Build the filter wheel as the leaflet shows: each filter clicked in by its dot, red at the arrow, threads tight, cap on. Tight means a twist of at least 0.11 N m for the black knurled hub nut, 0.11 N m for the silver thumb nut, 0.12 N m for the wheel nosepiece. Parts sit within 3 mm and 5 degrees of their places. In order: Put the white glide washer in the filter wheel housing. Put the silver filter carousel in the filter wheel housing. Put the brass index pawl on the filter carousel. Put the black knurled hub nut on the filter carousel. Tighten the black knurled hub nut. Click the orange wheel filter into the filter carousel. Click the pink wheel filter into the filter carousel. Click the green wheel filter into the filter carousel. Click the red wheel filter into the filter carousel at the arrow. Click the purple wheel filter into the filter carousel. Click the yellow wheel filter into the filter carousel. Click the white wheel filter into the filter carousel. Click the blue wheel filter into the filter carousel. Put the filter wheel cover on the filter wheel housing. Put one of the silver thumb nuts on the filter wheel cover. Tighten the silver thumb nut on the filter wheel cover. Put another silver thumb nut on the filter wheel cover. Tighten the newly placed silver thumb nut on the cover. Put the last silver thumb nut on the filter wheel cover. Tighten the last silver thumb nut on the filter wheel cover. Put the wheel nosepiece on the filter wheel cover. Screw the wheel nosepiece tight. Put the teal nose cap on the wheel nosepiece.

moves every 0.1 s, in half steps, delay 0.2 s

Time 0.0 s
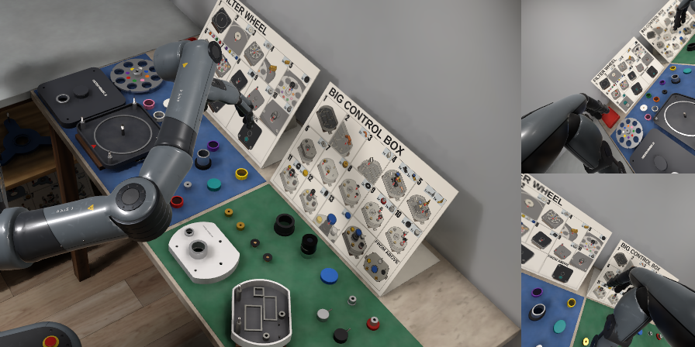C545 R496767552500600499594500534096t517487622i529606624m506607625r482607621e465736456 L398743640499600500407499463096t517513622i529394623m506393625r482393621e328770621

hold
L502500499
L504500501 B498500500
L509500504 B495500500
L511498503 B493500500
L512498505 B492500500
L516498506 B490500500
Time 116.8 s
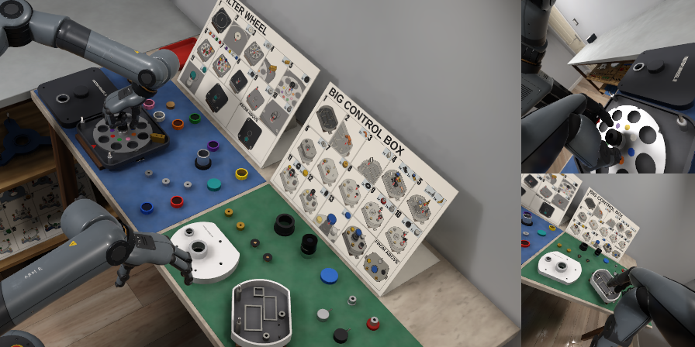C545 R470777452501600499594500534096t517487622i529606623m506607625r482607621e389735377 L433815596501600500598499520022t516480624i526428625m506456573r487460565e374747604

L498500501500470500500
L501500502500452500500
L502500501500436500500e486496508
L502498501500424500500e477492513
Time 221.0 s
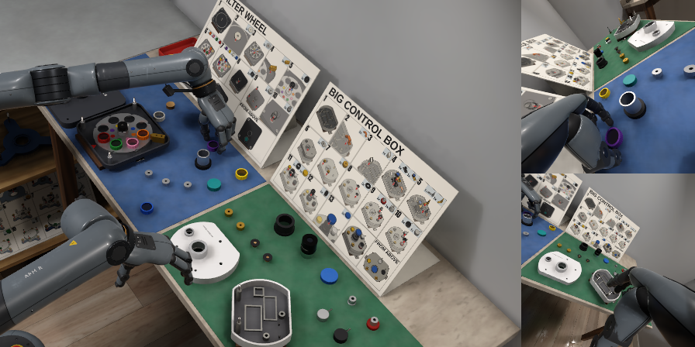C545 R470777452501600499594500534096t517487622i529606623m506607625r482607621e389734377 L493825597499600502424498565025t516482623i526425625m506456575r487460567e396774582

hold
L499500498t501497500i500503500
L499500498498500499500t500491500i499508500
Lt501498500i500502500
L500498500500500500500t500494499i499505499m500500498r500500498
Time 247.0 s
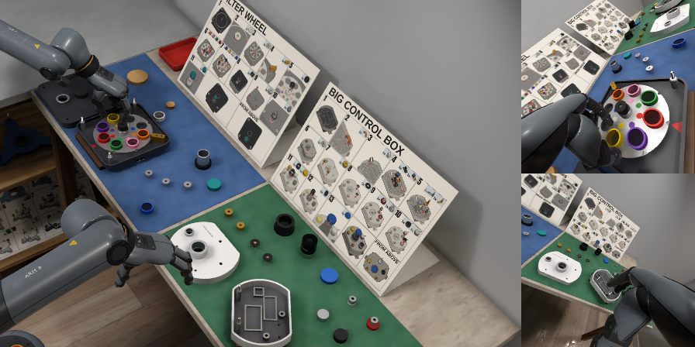C545 R470777452500600499594500534096t517487622i529606623m506607625r482607621e389734377 L425817609499600501400499501021t517478624i526426625m506456574r487460566e316742612

Li500504500
Li500500501
Lt500495499i500503499m500500499r500500499
Lt500498500i500502500m500501500r500500501
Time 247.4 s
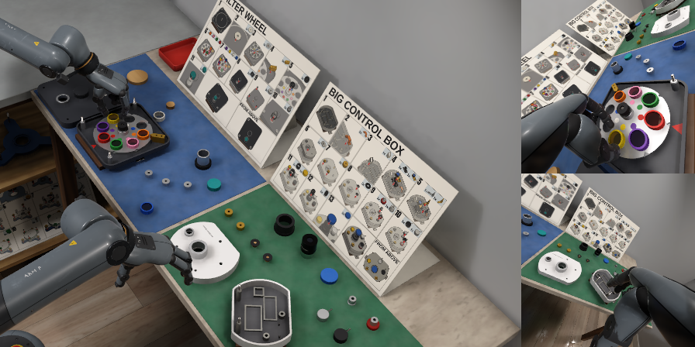C545 R470777452501600499594500534096t517487622i529606623m506607625r482607621e389734377 L425816609499600501400499501013t517474624i525432625m506456575r487460566e315742612

Lt500496500i500505500r500500501
Lt500497500
Lt500497500i500505500
Li500503499m500499500r500500499
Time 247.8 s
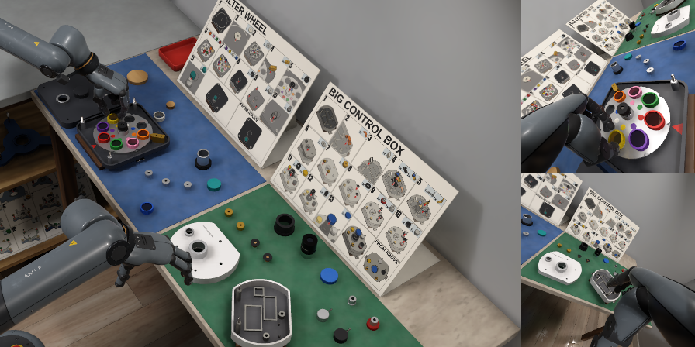C545 R470777452501600499594500534096t517487622i529606623m506607625r482607621e389734377 L425816609499600501400499501008t517470624i525435625m506457575r487460567e315742612

Lt500495499i499506498m500499498r500500498
Lt500499500i500501500m500499500r500500499
Lt500497499i500504499m500500499r500500499
Lt500495499i499505499m500500497r500500497
Lt500501500i500499500m500500501r500500501
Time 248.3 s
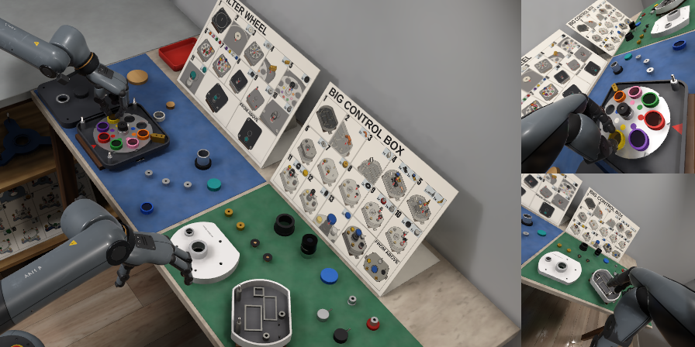C545 R470777452501600499594500534096t517487622i529606623m506607625r482607621e389734377 L425816609499600501400499501001t517466623i525440624m506456574r487460566e315742612

Lt500498500i500501500m500500501r500500501
Lt500504501i501496502m500500502r500500502
Lr500500501
Li500498501
hold
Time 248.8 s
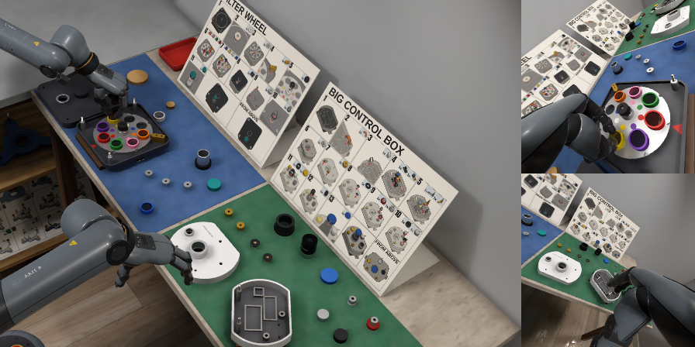C545 R470777452501600499594500534096t517487622i529606623m506607625r482607621e389734377 L425816609499600501400499501000t517464623i524442624m506456574r487460566e315742612

L500502500
L500504500
L500506500
L500506500
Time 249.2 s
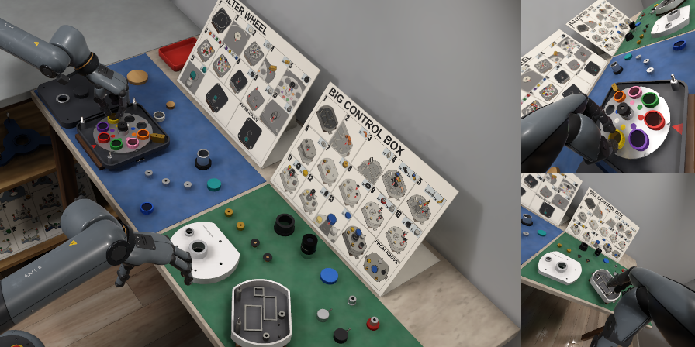C545 R470777452501600499594500534096t517487622i529606623m506607625r482607621e389734377 L425816609499600501400499501003t517467623i525440625m506456574r487460566e315742612

L498508501i500499500
hold
L498510501
L500512500
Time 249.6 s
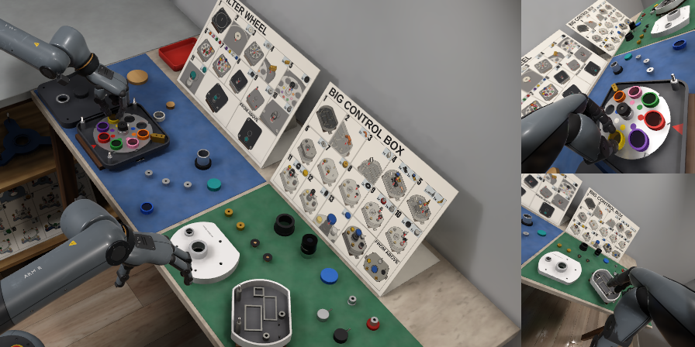C545 R470777451501600499594500534096t517487622i529606623m506607625r482607621e389734377 L425816609499600501400499502002t517467623i525441625m506456574r487460566e316742612

L500514500i500497501
L501500502500500500500
L498500501
L500502500i500496501
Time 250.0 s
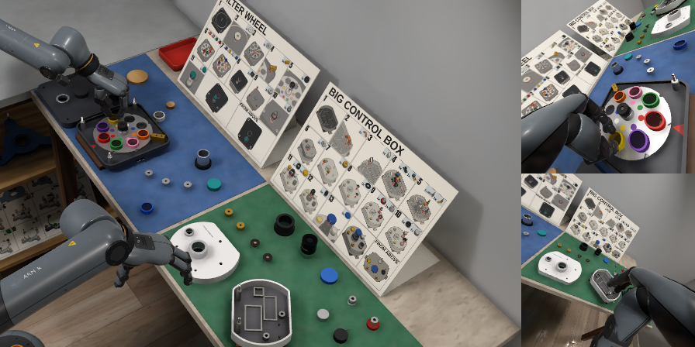C545 R469777451501600499594500534096t517487622i529606623m506607625r482607621e389734377 L426816609500600501400500501003t517468624i525442624m506456574r487460566e316742612

Li500501500
Li500501500
hold
hold
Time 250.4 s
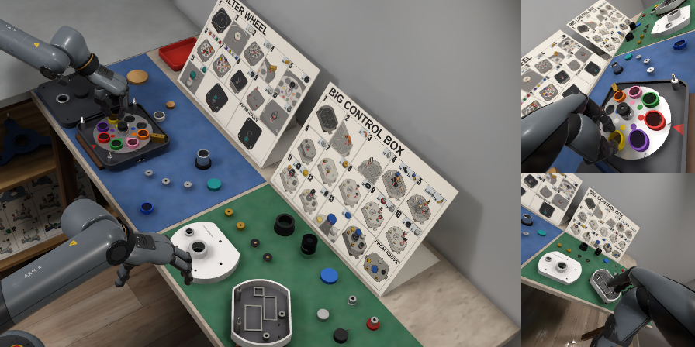C545 R470777451501600499594500534096t517487622i529606623m506607625r482607621e389734377 L426816609500600501400500502004t517468624i525439625m506456574r487460566e315742612

L498496501499500502500
L498488501
L500476500500500500500
L499466498t500501500i500499500
L507462504500508500500
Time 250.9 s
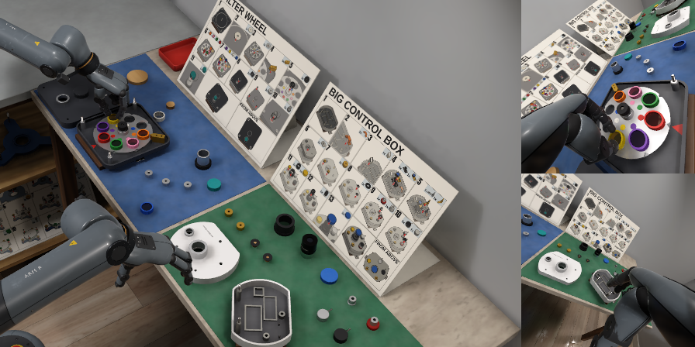C545 R470777452501600499594500534096t517487622i529606623m506607625r482607621e389734377 L425815609499600500400499501003t517468624i525440625m506456574r487460566e315742612

L520466511500516500500
L532476516500524500500t500503500i500497500
L538492516500530500500t500501500i500499500
L542498517500534500500t500504500i500496500
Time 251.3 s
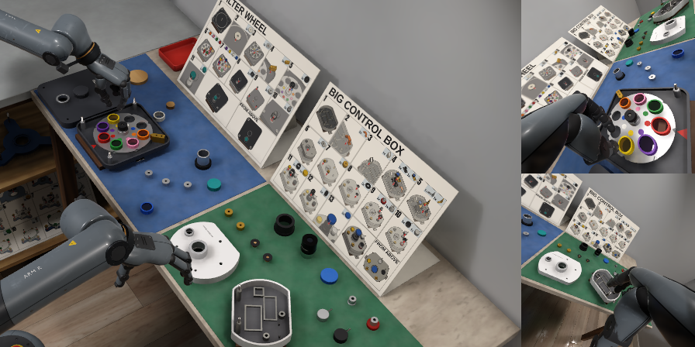C545 R470777451501600499594500534096t517487622i529606623m506607625r482607621e389734377 L427808611499600501400499507005t517469624i525439625m506456574r487460566e316741612

L542504517500534500500t500501500i500499500
L540504518500532500500t500505500i500495500
L538504516500532500500t500501500i500500499
L538504516500534500500t500505500i500495500
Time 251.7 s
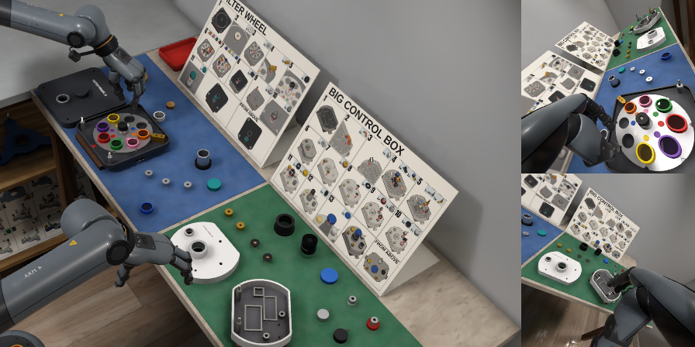C545 R470777452501600499594500534096t517487622i529606623m506607625r482607621e389734377 L436807614499600500405499531009t517472624i525436625m506456574r487460566e327745615

L542504517502534499500t500501500i500499500
L544506517502532499500t500506500i500494500
L542508515500530500500t500501500i500499500e573520492
L535516515500528500500t500505500i500495500
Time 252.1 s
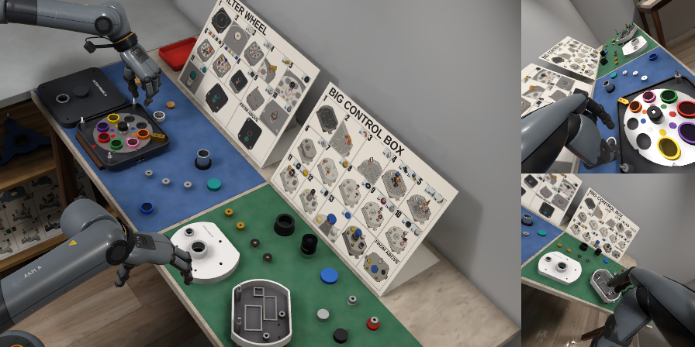C545 R470777452501600499594500534096t517487622i529606623m506607625r482607621e389734377 L445808618499600501416499554015t517475624i525432625m506456574r487460566e340750616

L529524515502526499500t500501500i500499500
L522536511500518500500t500504500i500496500
L512544507500510500500
L507544502
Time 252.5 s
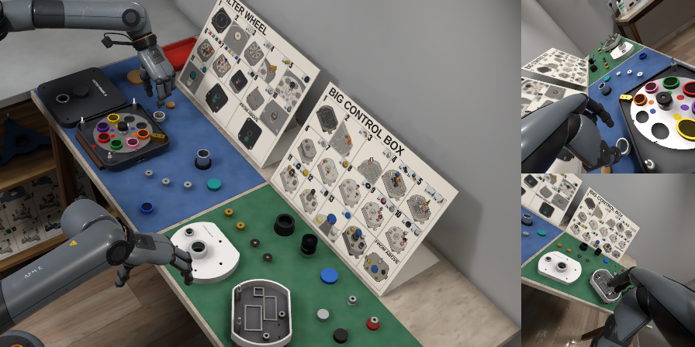C545 R470777451501600499594500534096t517487622i529606623m506607625r482607621e389734377 L453811621500600501429499571020t517479624i526428625m506456574r487460566e355755614

L504540501
L502532499
L499524498
L499516498
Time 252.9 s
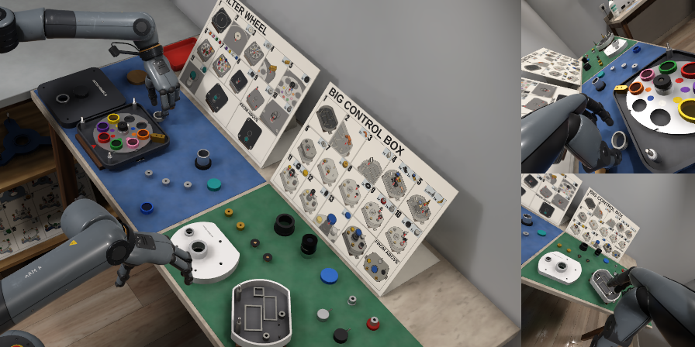C545 R470777452501600499594500534096t517487622i529606623m506607625r482607621e389734377 L455821622499600501433499574024t517481624i526426625m506456574r487460566e360760612

L500512500
L500506500
L500502500
hold
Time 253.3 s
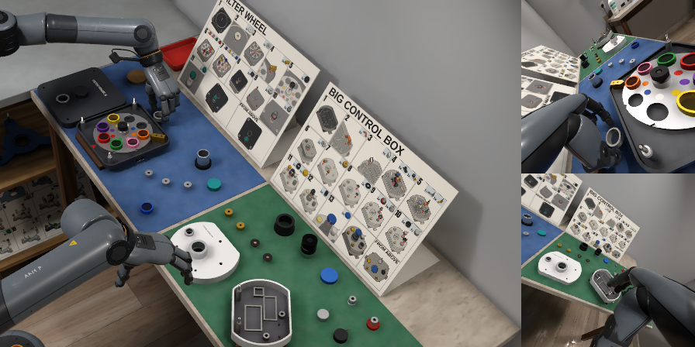C545 R470777452501600499594500534096t517487622i529606623m506607625r482607621e389734377 L455825622499600501433499574024t517481624i526426625m506456574r487460566e360762612

L500500500
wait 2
L498498499t500498500i500501500
Lt500494500i499507500
L498498501i499510500
Lt500495500i499505500
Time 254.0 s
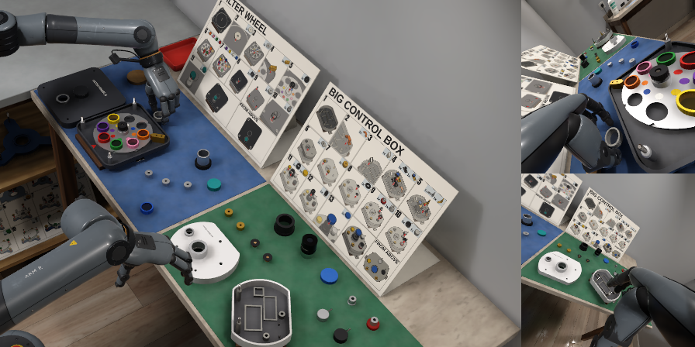C545 R470777452500600499594500534096t517487622i529606623m506607625r482607621e389734377 L455825622500600501433499574023t517480624i526426625m506456574r487460566e360762612

Lt500499500i500501500
Lt501496499i500504499
Lt501493499i499508498m500500497r500500497
Li499509498
Lt501492499i499509498m500500497r500500497
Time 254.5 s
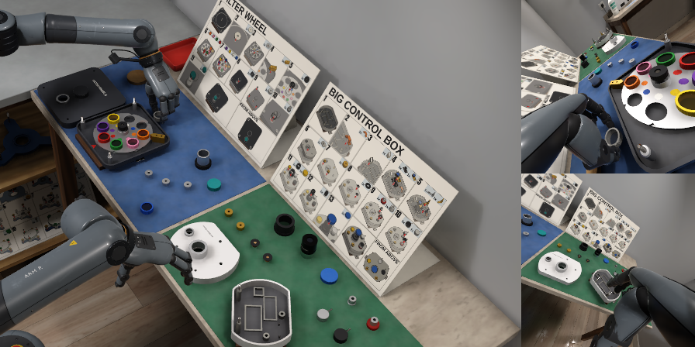C545 R470777452501600499594500534096t517487622i529606623m506607625r482607621e389734377 L455825622500600501432499574016t516477624i525432625m506456574r487460566e360762613

Lt501491498m500500497r500500497
Lm500500497r500500497
Lm500500497r500500497
L500494500
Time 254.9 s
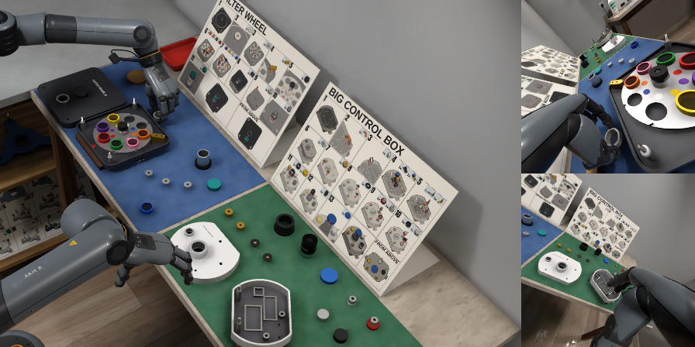C545 R470777452501600499594500534096t517487622i529606623m506607625r482607621e389734377 L455825622500600501432499574015t516476624i525434625m506456571r487460563e360762613

L500488500m500500497r500499497
L498478501
L498470501
L498460501m500500497r500499499e501478502
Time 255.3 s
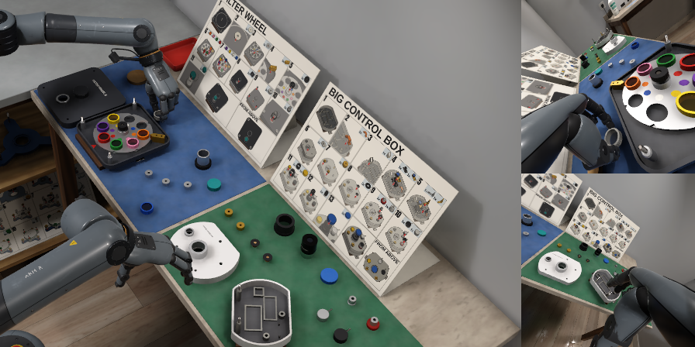C545 R470777452500600499594500534096t517487622i529606623m506607625r482607621e389734377 L455824622500600501433499574015t516476623i525434625m506456567r487459559e360762613

L500450500
L492444494
L477444486
L459458478
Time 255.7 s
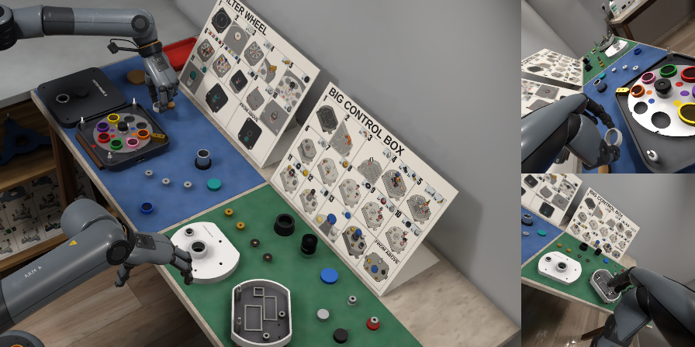C545 R470777452501600499594500534096t517487622i529606623m506607625r482607621e389734377 L454815622500600501432499574015t516476623i525434625m506456564r487458557e359758613

L446478469
L445496468
L451504472498498501500
L458512476
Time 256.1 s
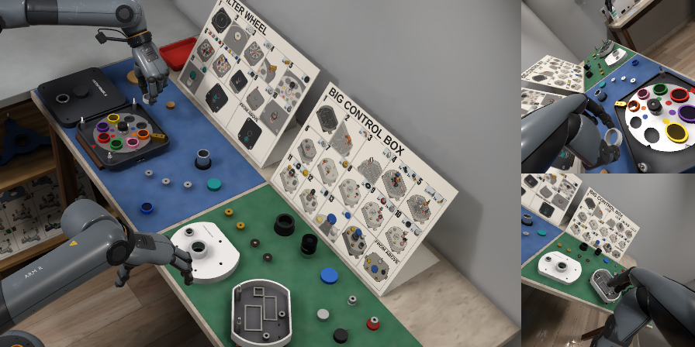C545 R470777451500600499594500534096t517487622i529606623m506607625r482607621e389734377 L447807618500600501432499574014t516476623i525434625m506456563r487458557e348753615

L467520480e467486501
L480526487
L489530497
L496530499
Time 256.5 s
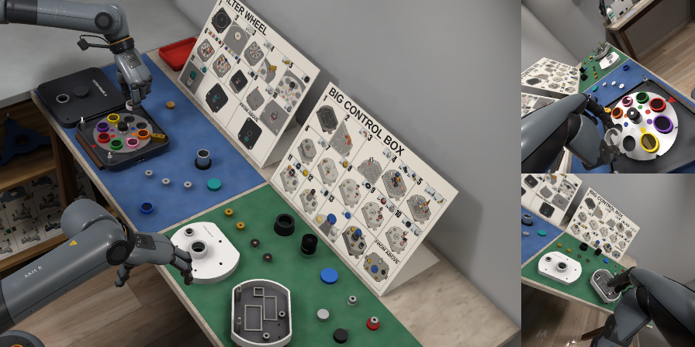C545 R470777452500600499594500534096t517487622i529606623m506607625r482607621e389734377 L437809612500600501432499573014t516476623i525434625m506456563r487458557e338750616

L500524500
L500518500
L498512499
hold
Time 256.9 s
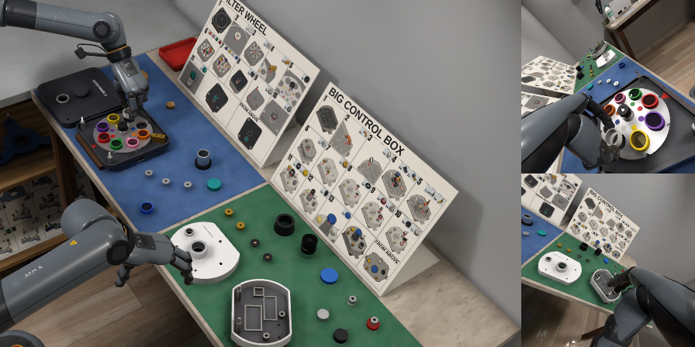C545 R470777452500600499594500534096t517487622i529606623m506607625r482607621e389733377 L436815611500600500432499573014t516476623i525434625m506456563r487458557e337751616

hold
hold
L502500499t503492499m500499500r500499499
L502502501
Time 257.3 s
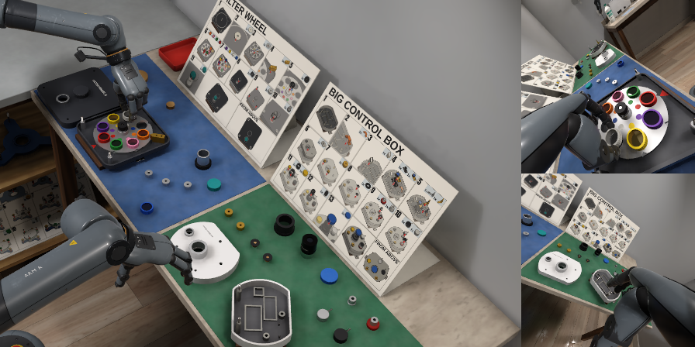C545 R470777452501600499594500534096t517487622i529606623m506607625r482607621e389733377 L436817611500600500432499573014t516476623i525434625m506456563r487458557e337751616

L502504501
L502504499
L500504500
L498504501
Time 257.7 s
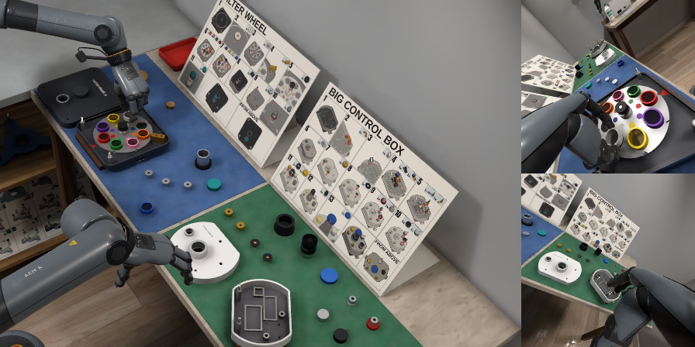C545 R470777452501600499594500534096t517487622i529606623m506607625r482607621e389733377 L436817611500600500432499573015t517476624i525434625m506455563r486457556e337751616

hold
L498502501
L500504500
hold
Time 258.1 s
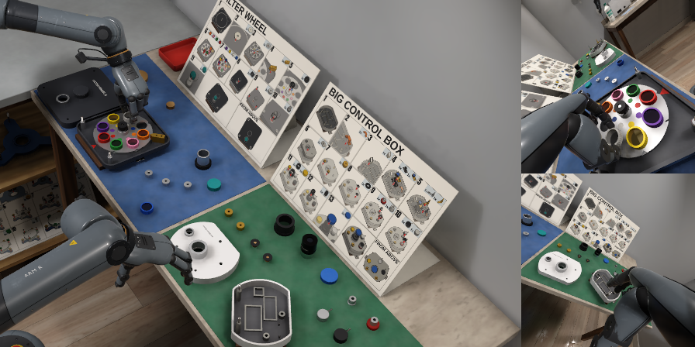C545 R470777452501600499594500534096t517487622i529606623m506607625r482607621e389733377 L436818611500600500432499573015t517476624i525434625m506455563r486457556e338752616

L501504498
hold
L500500500
L500500500t500491498
hold
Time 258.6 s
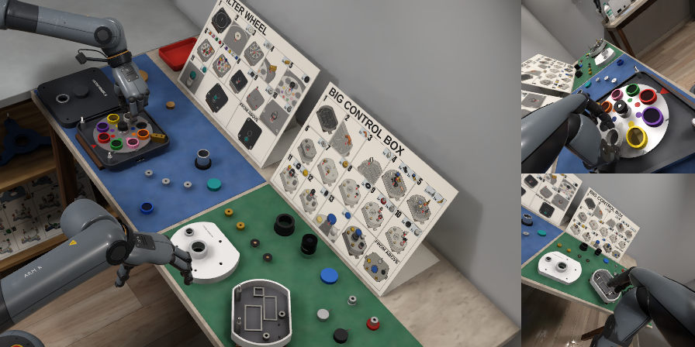C545 R470777452501600499594500534096t517487622i529606623m506607625r482607621e389733377 L436818611500600501432499573015t517476624i525434625m506455563r486457556e338752616

hold
hold
hold
Lt502493499i499507498
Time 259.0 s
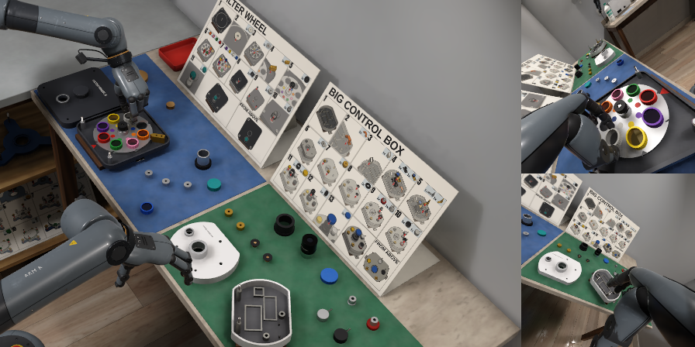C545 R470777452501600499594500534096t517487622i529606623m506607625r482607621e389733377 L436818611500600500432499573015t516476624i525434625m506455563r486457556e338752616

Lt501497499i500503499
Lt500501500i500499500
hold
Lt500501500i500498500
Lt500502500i500498500
Lt500504500i500496500
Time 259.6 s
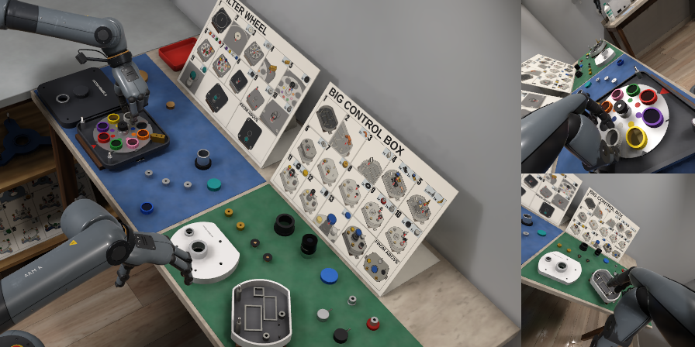C545 R470777452501600499594500534096t517487622i529606623m506607625r482607621e389733377 L436818611500600500432499573017t516477624i525433625m506455563r486457556e338752616

Li500496500
Li500496500
Lt500499500
Lt500499500i500499500
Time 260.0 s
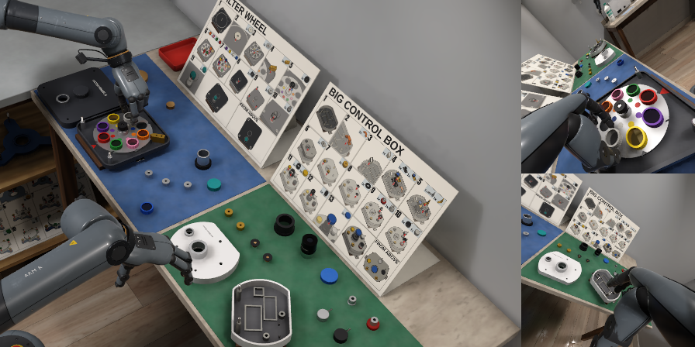C545 R470777452501600499594500534096t517487622i529606623m506607625r482607621e389733377 L436818611500600500432499573022t516481624i526429625m506455563r486457556e338752616

L500496500i500501500
L500490500t501498500m500501505r500502505
L501484502t501494500i499505500m500501512r500503511
L501484502i499505500
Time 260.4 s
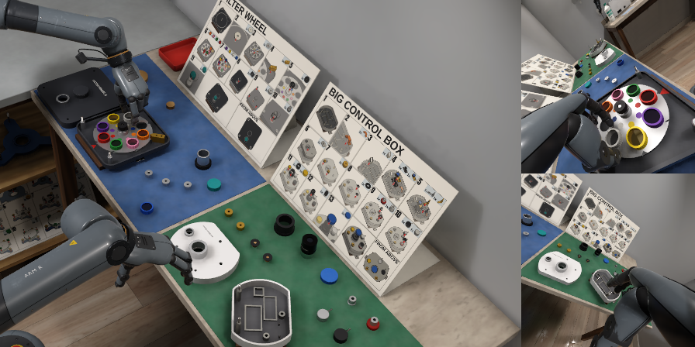C545 R470777452501600499594500534096t517487622i529606623m506607625r482607621e389733377 L436818611500600500432499573023t516480624i526428625m506455563r486457556e338752616

L501488502t501495500i500505500m500500506
Lt501496499i500504499m500500501r500499500
Lt500501500i500501500r500500499
Lt500497500i500504500r500500501
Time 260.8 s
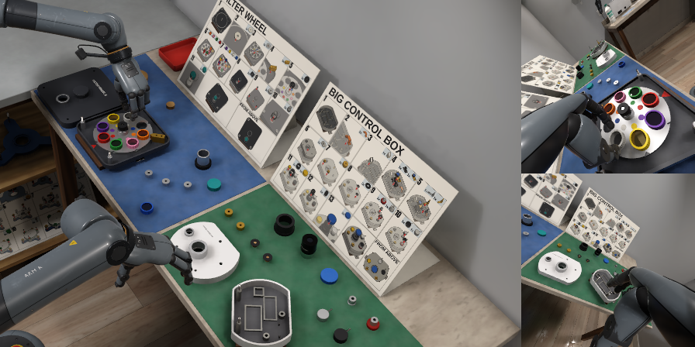C545 R470777452501600499594500534096t517487622i529606623m506607625r482607621e389733377 L436815612500600500432499573013t517474624i525433625m506456575r487460567e337751616

Lr500500501
Lt500496500i500505500
Lt500496500
Lt500498499i500503499r500500499
Lt500501500i500501500
